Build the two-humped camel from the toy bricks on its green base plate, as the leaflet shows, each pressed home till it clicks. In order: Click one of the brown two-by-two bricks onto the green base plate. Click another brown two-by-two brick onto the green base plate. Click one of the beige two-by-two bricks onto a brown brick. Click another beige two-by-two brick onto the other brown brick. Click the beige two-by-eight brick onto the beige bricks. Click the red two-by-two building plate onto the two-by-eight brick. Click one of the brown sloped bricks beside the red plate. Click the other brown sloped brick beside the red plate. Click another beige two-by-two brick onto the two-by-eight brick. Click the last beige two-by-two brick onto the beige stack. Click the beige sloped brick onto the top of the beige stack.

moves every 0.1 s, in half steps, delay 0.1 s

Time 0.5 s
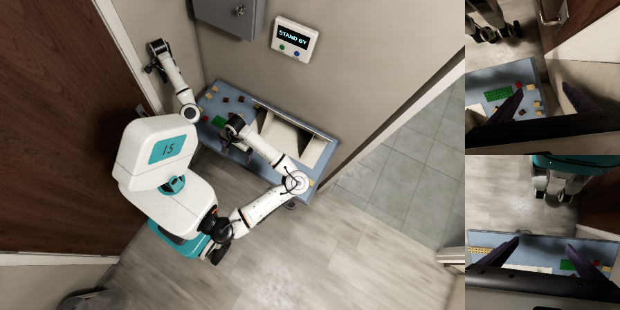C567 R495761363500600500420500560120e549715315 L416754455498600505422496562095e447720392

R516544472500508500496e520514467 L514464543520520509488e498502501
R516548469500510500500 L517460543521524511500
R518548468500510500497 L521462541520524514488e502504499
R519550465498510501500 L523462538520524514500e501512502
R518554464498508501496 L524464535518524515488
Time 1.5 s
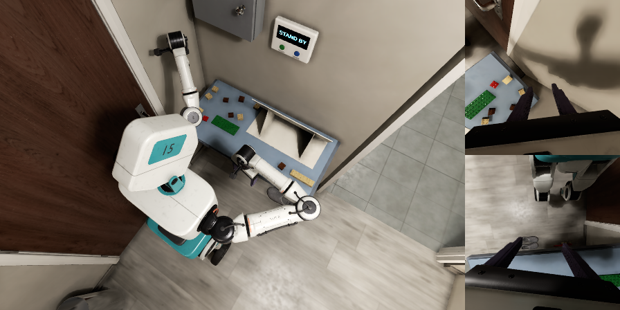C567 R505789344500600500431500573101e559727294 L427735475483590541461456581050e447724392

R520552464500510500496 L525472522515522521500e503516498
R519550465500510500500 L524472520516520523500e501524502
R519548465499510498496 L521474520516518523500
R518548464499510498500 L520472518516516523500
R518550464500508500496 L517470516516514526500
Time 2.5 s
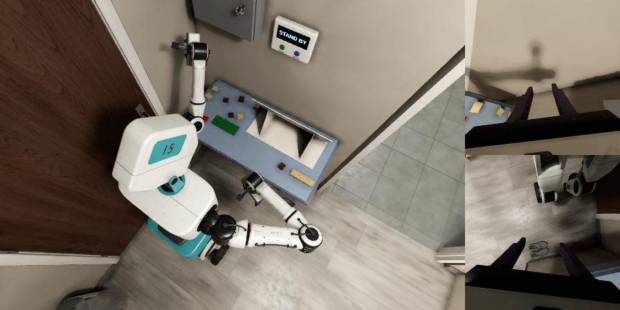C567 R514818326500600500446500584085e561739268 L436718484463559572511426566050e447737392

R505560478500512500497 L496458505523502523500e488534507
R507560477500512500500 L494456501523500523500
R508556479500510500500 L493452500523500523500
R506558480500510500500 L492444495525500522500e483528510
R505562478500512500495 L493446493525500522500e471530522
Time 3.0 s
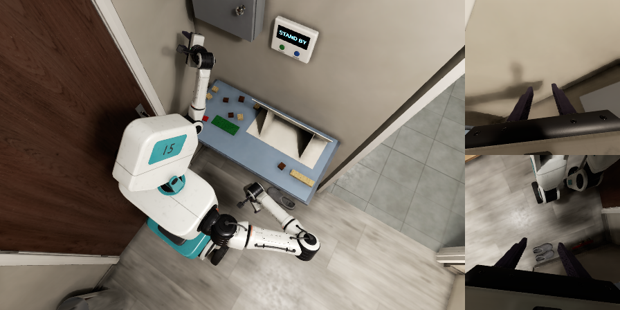C567 R516834320499600500455500589082e559744262 L435705485454532583530418549050e444745394

R505562481502512499500 L494448490525500522500
R506560480502512499500 L494450487525500522500e478528511
R506560480500510500500 L497448483525498522500
R507560477500510500495 L499448482523498523500
R505558478500512500500 L500450481525500525500
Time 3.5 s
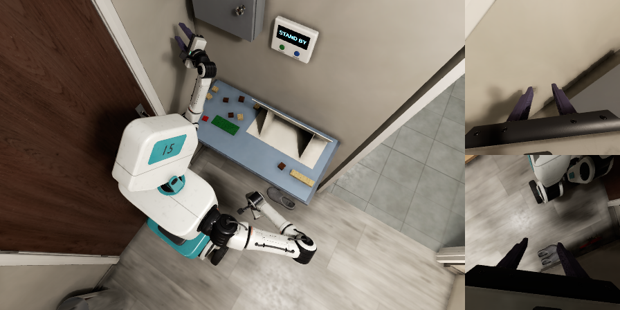C567 R518851314500600500465500594072e557749260 L434690481450502586548417529050e438753397

R505558478500512500500 L500450481525500525500
R504558479502510499500 L503452482522498524500
R505560481502510499495e496518505 L507454481520498525500e470518516
R506560480500512500500 L510454478523500526500
R506560480500512500500 L509456480521500527500
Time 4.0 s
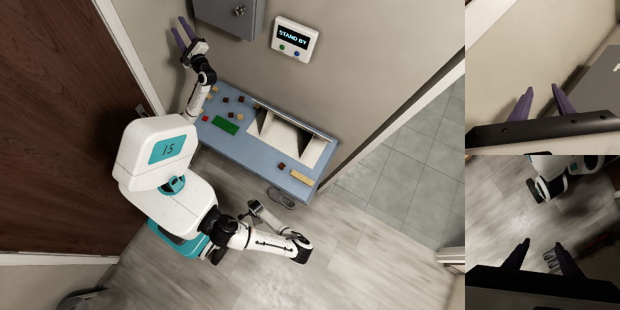C567 R519868308500600500475500597067e555755260 L435677475453472583567426513050e432759400

R505560478500510500500 L514458480521500527500
R507560477500510500495 L516458476521500527500
R507560477500512500500 L517460473519498528500
R507560477500512500500 L517458471519498528500
R504560479500510500500 L518458468520498525500
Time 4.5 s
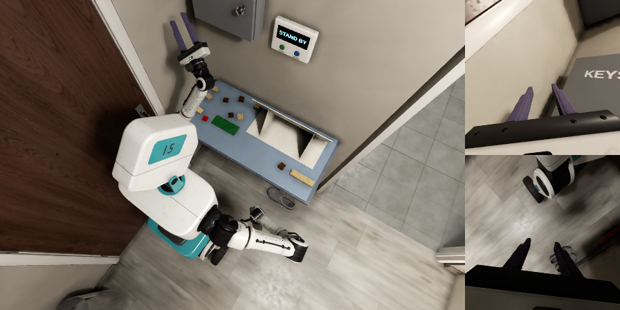C567 R521885302500600500486500599062e553762261 L439665469463445575584445501050e423763404

R504560479500510500495 L520460467520498525500e463504520
R505560481502512499500 L519462462521496527500
R506560480502512499500 L518460456523496526500
R506560480500512500500 L521456450523496526500
R506560480500510500495 L522454447522496524500
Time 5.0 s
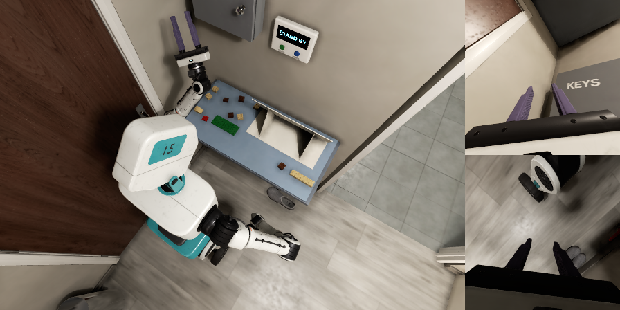C567 R523902296500600500497500600057e548771262 L445654458477424561595468495050e414764408

R506558480500510500500 L521456443523494523500
R504554479500512500500 L521460438523492523500
R503550482500510500500 L518466442522492521500e472488515
R502546485500508500500 L514472449519494516500
R503538486502506499500 L510480463514494512500
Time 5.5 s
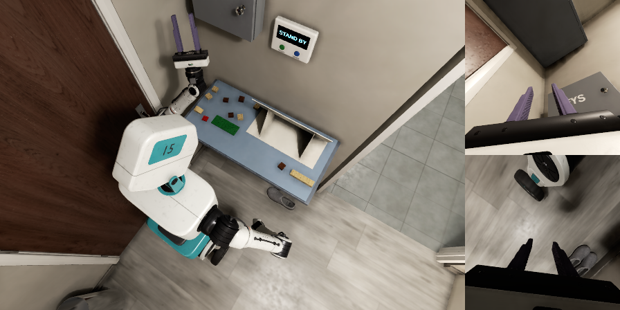C567 R524917291499600500507500600052e541781265 L450643443492410543599490497050e408762412

R503530489502506499503 L508486474511496510500
R503518493 L504492484507498507500
R500506500 L501496495
L502500499
R500500500500500500495
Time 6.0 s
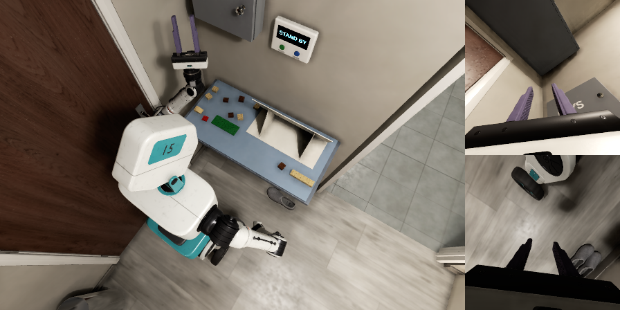C567 R524923289500600501510499599055e537785266 L452641437497407537600496499050e405760413

R502500499
hold
R500500500499500498505
R500500500
hold
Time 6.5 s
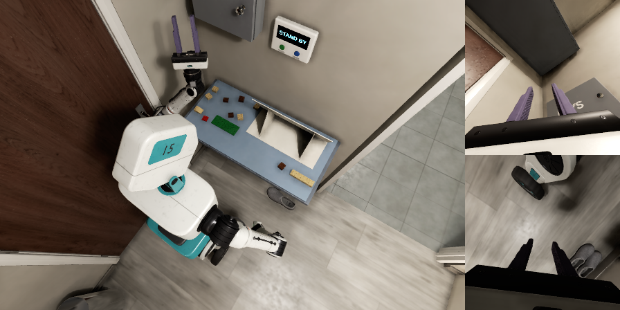C567 R524923289500600500510500599050e537785266 L452641437497407537600496499050e405760413

hold
B500500498
B500500492
B500500483
B500500474
L502500499 B500500466
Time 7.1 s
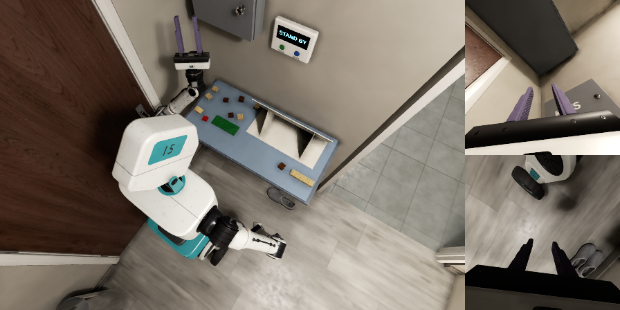C567 R524923287500600500513500599050e536785263 L455641437498407537600496497050e408761414

B500500459
L503500501 B500500452
R499500498 B500500445
L502500499 B500500439
B500500434
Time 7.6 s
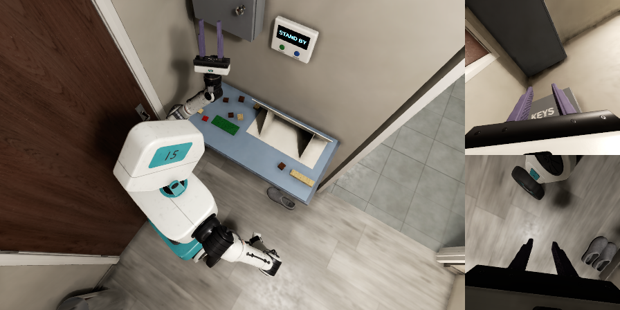C567 R520923271500600500529500596050e528785245 L478641430504407537598496480050e427760416

B500500430
B500500426
B500500422
L502500499 B500500420
B500500419
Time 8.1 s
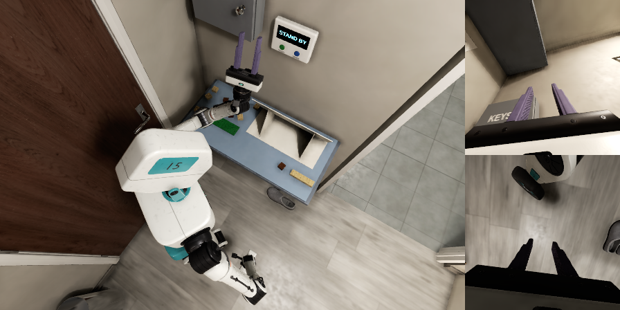C567 R509923246500600500554500584050e509785220 L512641411514407534589496454050e459760411

B500500419
B500500419
B500500420
R499500498 B500500423
B500500426
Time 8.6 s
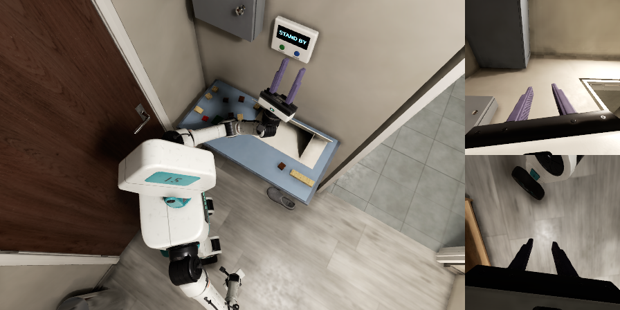C567 R488923224500600500577500564050e481785199 L542641380523407529570496429050e492760396

R500500500 B500500430
B500500434
L498500501 B500500440
B500500446
B500500453
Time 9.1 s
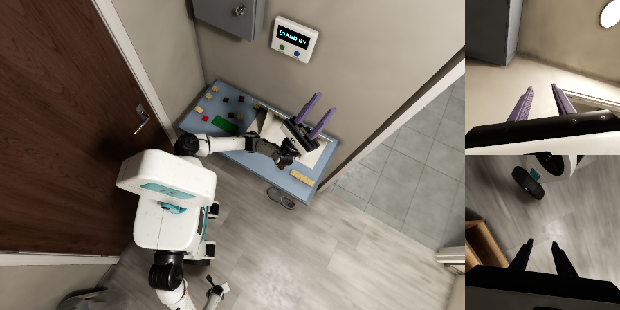C567 R466923211500600500591500541050e453785188 L559641347530407521550496413050e514760376

R502500499 B500500460
B500500468
L501500502 B500500476
R501500502 L499500503 B500500484
B500500492
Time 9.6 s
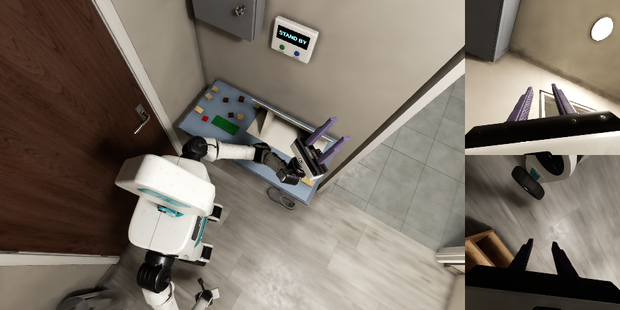C567 R453923206500600500596500528050e437785186 L564641328533407517537496407050e524760363

L499500503 B505500498
B517500501
R502500499501500502500 B531500501
B544500500
B554500500
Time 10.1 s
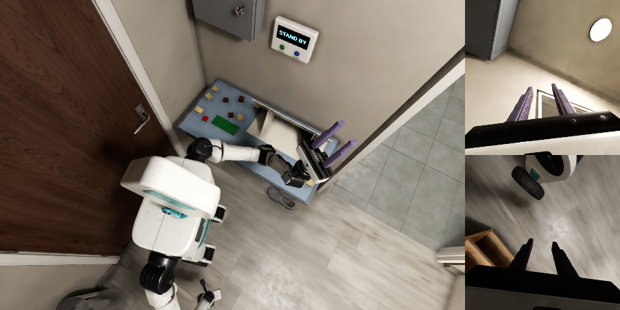C567 R459923204500600500596500527050e442785184 L570640325533407516535496407050e532761360

B558500500
B558500500
R498500501 B554500500
B546500500
B535500500
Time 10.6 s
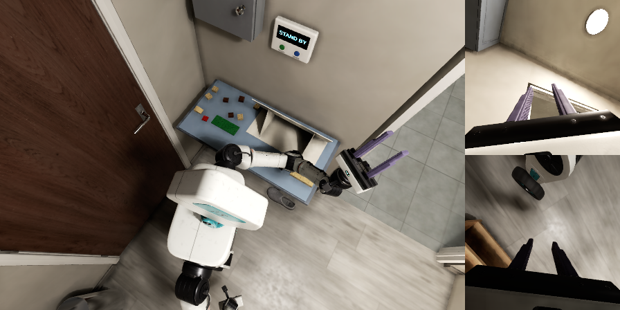C567 R489923196500600500596500527050e472785176 L601641318533407516535496407050e561761353

B521500500
B507500501
B499500507
B498500517
B500500529
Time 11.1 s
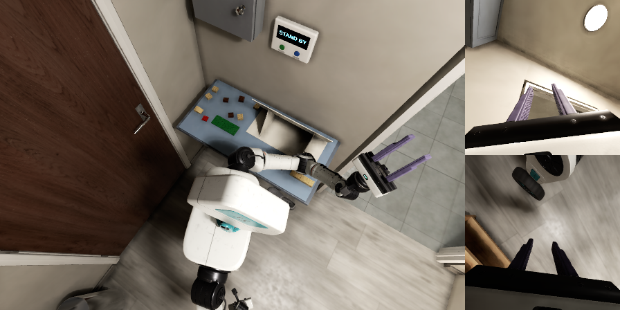C567 R499923194500600500596500527050e483785174 L610641316533407517536496407050e571761351

R503500501 B501500539
L501500502500498500500 B501500548
B500500556
L499500503 B500500563
B500500569
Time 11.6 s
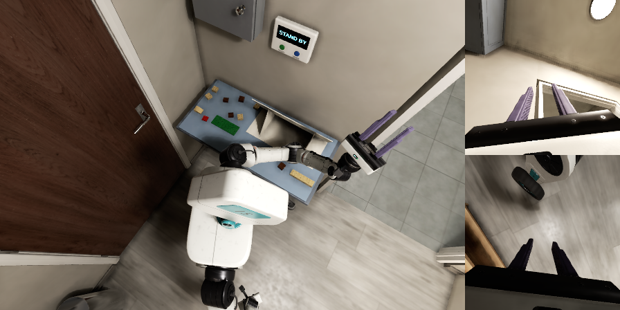C567 R514923200500600500591500542050e501785177 L604641337530407522551496414050e559760366

B500500573
R503500501 B500500576
L498500501 B500500578
B500500578
B500500576
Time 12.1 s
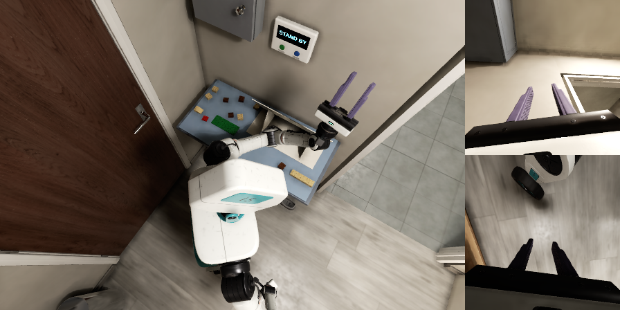C567 R537923215500600500575500566050e531785189 L585641372522407529573496432050e534761387

B500500573
B500500569
B500500563
R499500498 B500500556
B500500547
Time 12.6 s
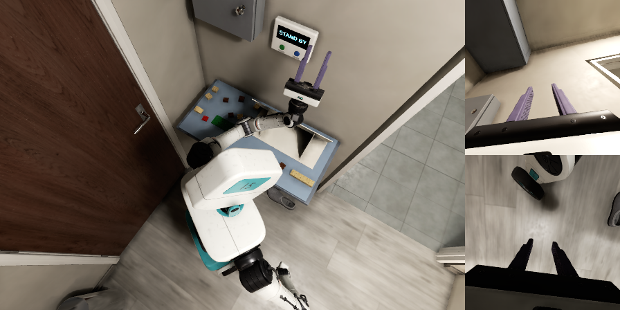C567 R555923235500600500555500584050e556785208 L558641400514407534589496454050e505761400

L502500499 B500500538
B500500528
B500500517
R499500498 L502498496 B500500507
hold
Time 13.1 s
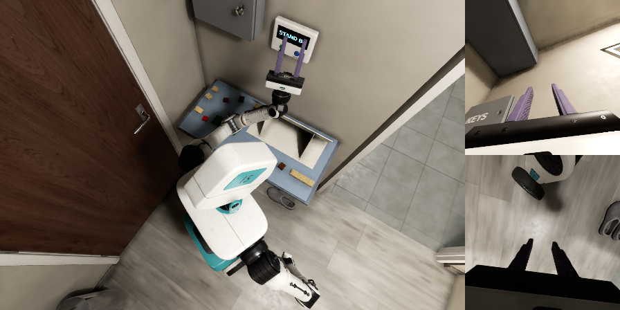C567 R561923246500600500543500590050e565785220 L543641410509407536594496466050e490761403

L502500499
hold
hold
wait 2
L506498494501500502500
L517496478509500506500
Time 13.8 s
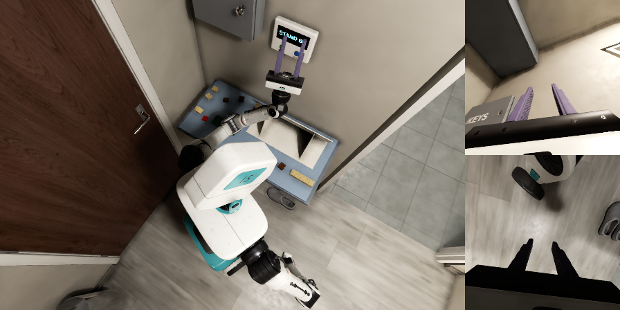C567 R561923246500600500543500590050e565785220 L543641410509407536594496467050e490760403

L536492455517500513500
L553492430524498520500
L569494406534496529500e504488502
L584504383543496532500
L594522366552496536500
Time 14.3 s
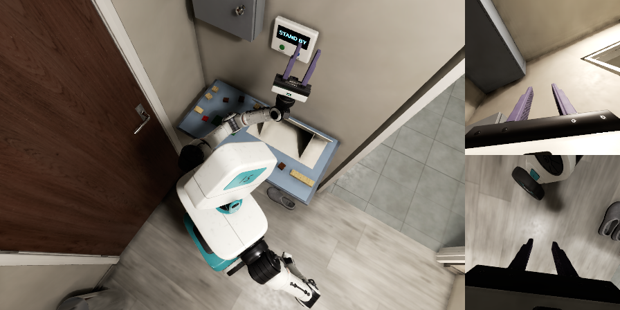C567 R561923246500600500543500590050e565785220 L554639394523405519594517469050e491758403

L600544350561494538500e501480509
L600568341569494540500
L598596337574496541500e502474511
L590626344579496541500e502476508
L577652357582496539500
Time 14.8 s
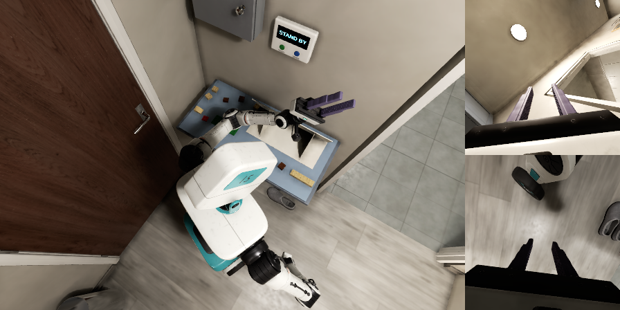C567 R561923246500600500543500590050e565785220 L581654354555423469581559497050e492752405

L562672378583498536500
L544686403583502536500
L525690426581506533500
L511684453577506530500
L498672478569508528500
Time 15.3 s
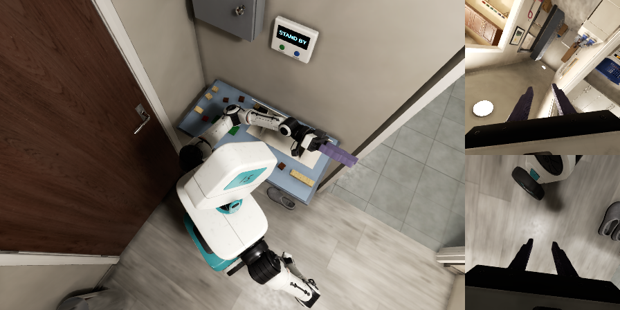C567 R561923246500600500543500590050e565785220 L596701323572485432559565548050e493746407

L489652497562508525500
L482632509553508522500
L481606514542508519500
L481580514533508515500
L487552513523506511500
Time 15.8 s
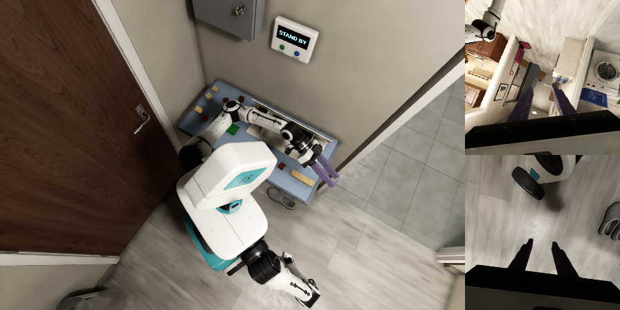C567 R561923246500600500543500590050e565785220 L593740322564537433552543574050e492740408

L493528507511502507500
L497508502504500502500
hold
hold
L496510505504502502500
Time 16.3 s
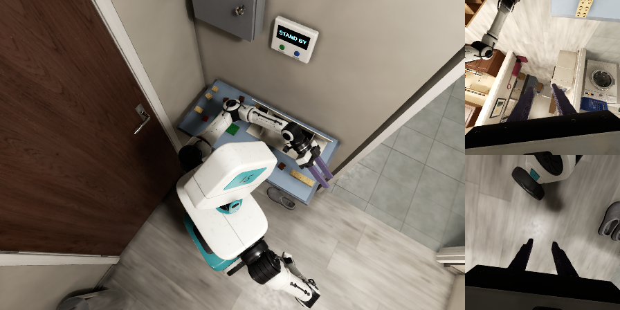C567 R561923246500600500543500590050e565785220 L591748324560548436551538577050e492739409

L490520511508504505504
L484528517512504509500
L479534522518506510500
L474540527522510513500
L470544532524510516500
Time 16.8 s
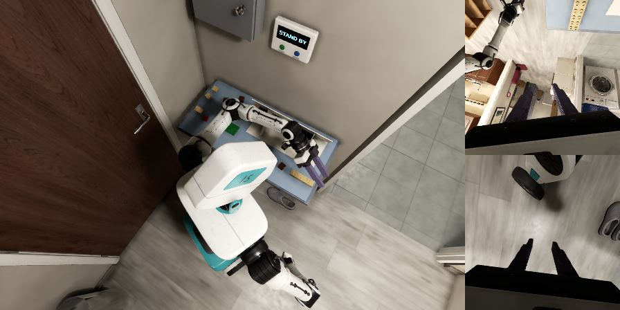C567 R561923246500600500543500590050e565785220 L588753328555557439552533579054e491737409

L467548534527510517500
L465552535528510518500
L465552535528510518500e503474501
L464550536527512517500
L465548538527512517500
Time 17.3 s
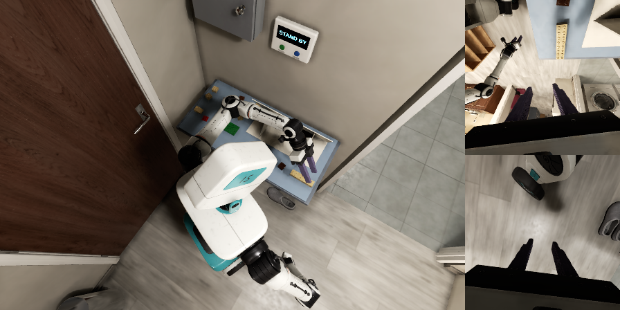C567 R561923246500600500543500590050e565785220 L579767337539578451556522580054e491732410

L466548540527510517504
L466552540527510517500
L464554541528510518500
L463556543528510518500
L465558547528512516497
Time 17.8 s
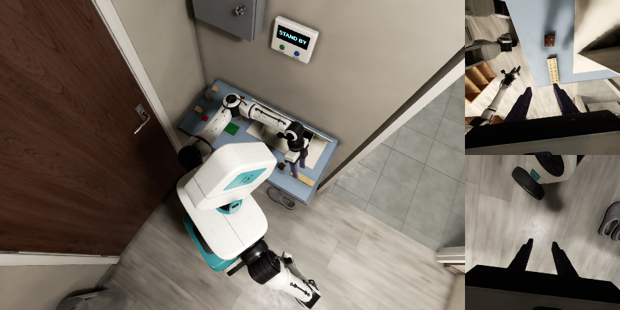C567 R561923246500600500543500590050e566785219 L569781348521593469561512578058e492730409

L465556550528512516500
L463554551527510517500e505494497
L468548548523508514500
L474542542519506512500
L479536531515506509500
